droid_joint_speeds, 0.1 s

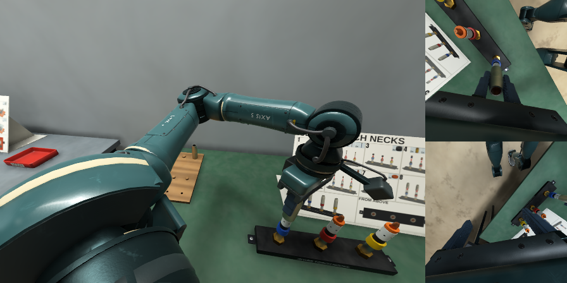R joints 114 48 -67 119 -53 115 -98, 300 -185 341, 0 0 -100, 0 100 0, 110. L joints 100 37 -85 119 -79 96 -18, 365 107 183, 1 1 -100, -98 18 0, 28. Torso joints 379. Base. Head 50 32. Camera 87 69 488, 55 65 -53, 77 -64 0

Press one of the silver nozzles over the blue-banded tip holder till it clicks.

[0.00, 0.00, 0.00, 0.00, 0.00, 0.00, 0.00, 0.00, -0.13, 0.01, -0.08, 0.06, -0.17, -0.10, 0.03, 0.85, 0.000, 0.000, 0.000, 0.00, 0.00, 0.00]
